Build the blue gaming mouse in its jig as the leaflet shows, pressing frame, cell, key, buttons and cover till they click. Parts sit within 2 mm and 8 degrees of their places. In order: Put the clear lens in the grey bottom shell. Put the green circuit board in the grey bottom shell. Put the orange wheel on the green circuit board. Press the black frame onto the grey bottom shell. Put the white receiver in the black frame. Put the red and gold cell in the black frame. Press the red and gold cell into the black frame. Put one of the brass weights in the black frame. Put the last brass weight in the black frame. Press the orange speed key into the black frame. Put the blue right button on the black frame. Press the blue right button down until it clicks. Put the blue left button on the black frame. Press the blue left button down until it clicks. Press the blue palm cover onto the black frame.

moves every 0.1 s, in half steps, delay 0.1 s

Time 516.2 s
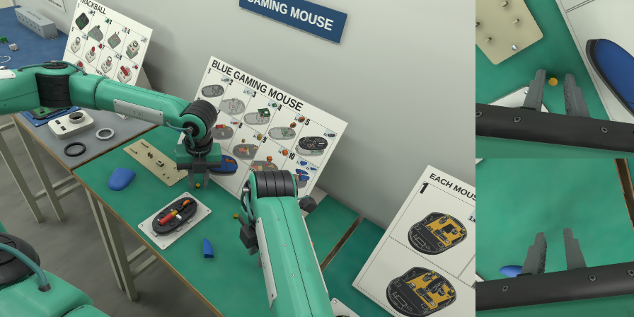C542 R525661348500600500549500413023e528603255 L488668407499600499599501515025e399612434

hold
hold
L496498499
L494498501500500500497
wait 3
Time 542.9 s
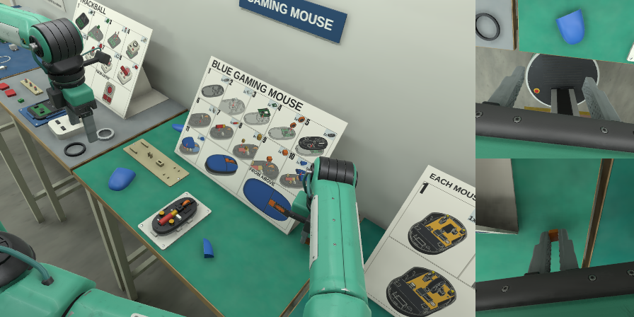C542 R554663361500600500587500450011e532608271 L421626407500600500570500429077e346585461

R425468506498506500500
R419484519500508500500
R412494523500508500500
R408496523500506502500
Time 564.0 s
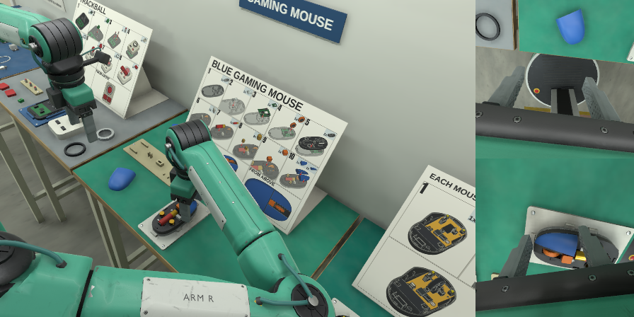C542 R486662382501600500467501406061e531624302 L421626407500600500570500429077e346585461

R498478500
R496478499500500500497
R494484499
R494490499500500502497
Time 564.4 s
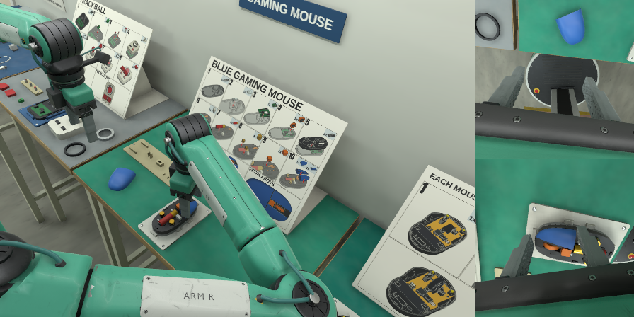C542 R486658382501600500467501406058e531622303 L421626407500600500570500429077e346585461

R494494499e504490501
R494496497500498500497e504486501
R493498495
R495500495500500500497
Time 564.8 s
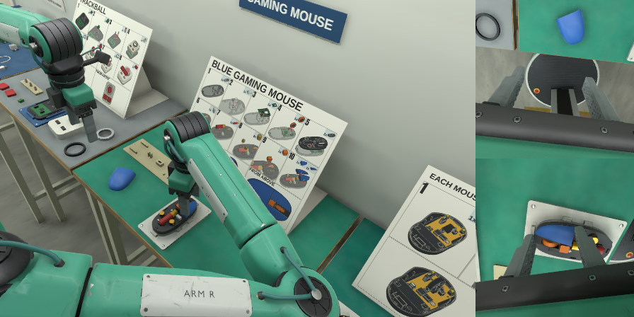C542 R485657382500600500467500405052e531620303 L421626407500600500570500429077e346585461

R496500497
R498498500500500500497
hold
R498498500500500500497
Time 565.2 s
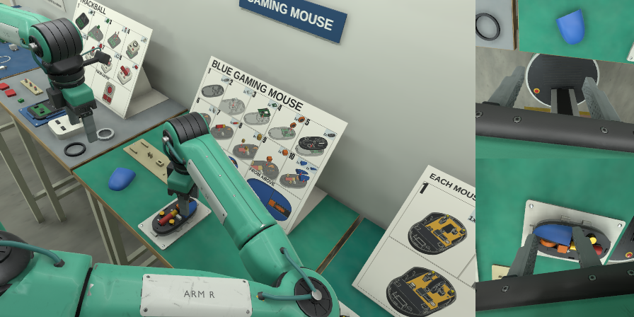C542 R485657381500600500468500405046e532620303 L421626407500600500570500429077e346585461

R496498497
R496498497500500500497
hold
R498500500500500500497
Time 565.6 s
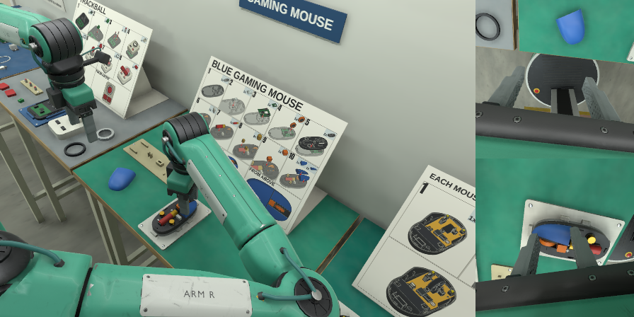C542 R485657381500600500468500405040e532620303 L421626407500600500570500429077e346585461

hold
R498498500500500500497
hold
R498498500500500500497
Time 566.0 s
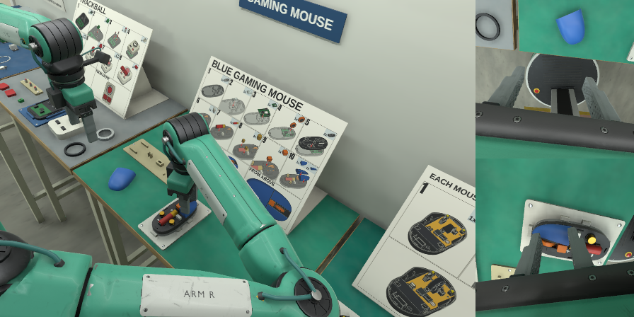C542 R485657381500600500468500405034e531620303 L421626407500600500570500429077e346585461

hold
R498498500500500500497
hold
R498498498500500500497
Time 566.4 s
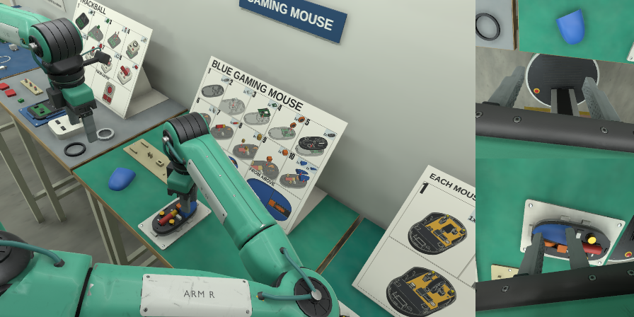C542 R485658381500600500468500405028e531620303 L421626407500600500570500429077e346585461

hold
R498498500500500498497
hold
R498498500500500500497
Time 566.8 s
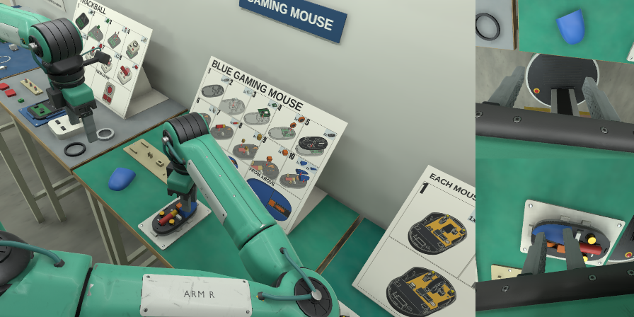C542 R485657381500600500468500405022e531620303 L421626407500600500570500429077e346585461

hold
R498498498500500500497
hold
R498498500500500500497
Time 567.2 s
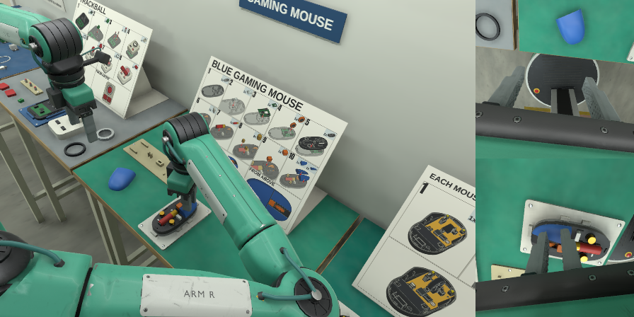C542 R485657381500600500468500405016e531620303 L421626407500600500570500429077e346585461

hold
R498498500500500500497
hold
R498498500500500500497
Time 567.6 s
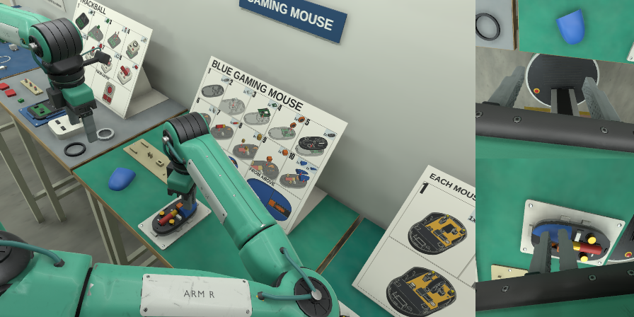C542 R485657381500600500468500405010e531620303 L421626407500600500570500429077e346585461

hold
R498498500500500500497
hold
hold
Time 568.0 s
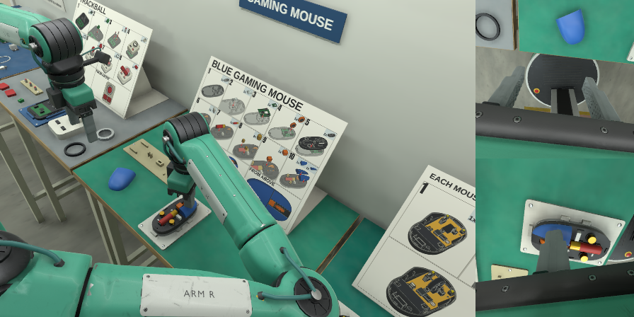C542 R485657381500600500468500405000e531620303 L421626407500600500570500429077e346585461

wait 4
R498500498
R500504498
R501508496
R498510498
R498508498
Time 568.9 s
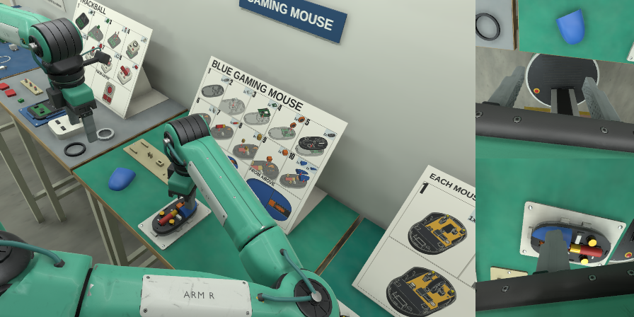C542 R485659381500600500468500405000e531621302 L421626407500600500570500429077e346585461

R498506500
R498506500
R498508500
R498510500
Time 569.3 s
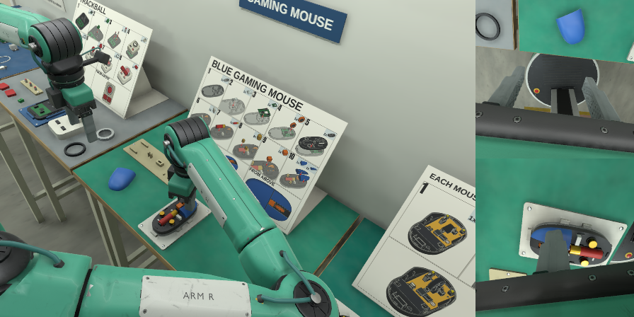C542 R485660381500600500468500405000e531621302 L421626407500600500570500429077e346585461

R498512500
hold
R498514500
hold
R500498500
hold
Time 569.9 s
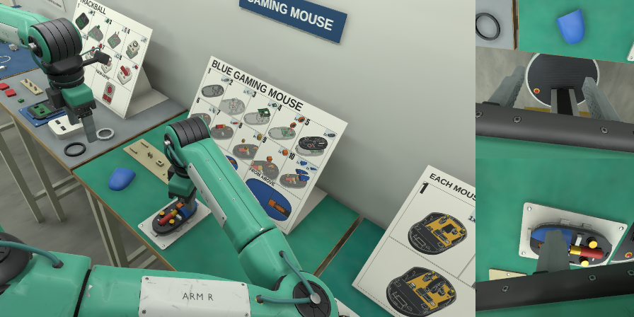C542 R485660381499600500468500405000e531621302 L421626407500600500570500429077e346585461

R498500500
hold
hold
hold
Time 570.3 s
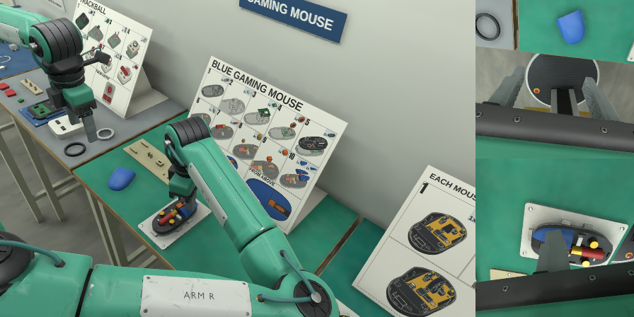C542 R485660381500600500468500405000e531621302 L421626407500600500570500429077e346585461

R496494497500500500506
R496488499500500500509
R491482513500496500500
R484480528500490500509
R470486547500484500500e496482560
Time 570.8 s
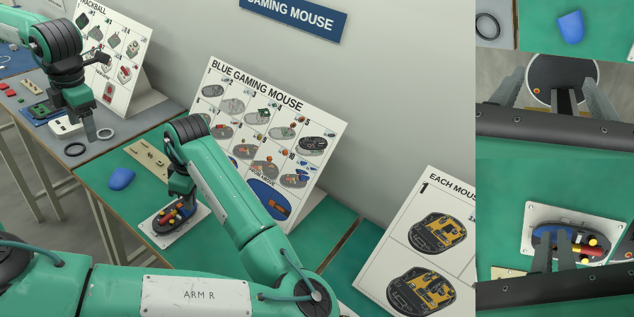C542 R485658382500600500468500405008e531621303 L421626407500600500570500429077e346585461

R461492562500480500509e491478578
R458492569500478500500e483488584
R456492569500478500508
R460494568500476500500
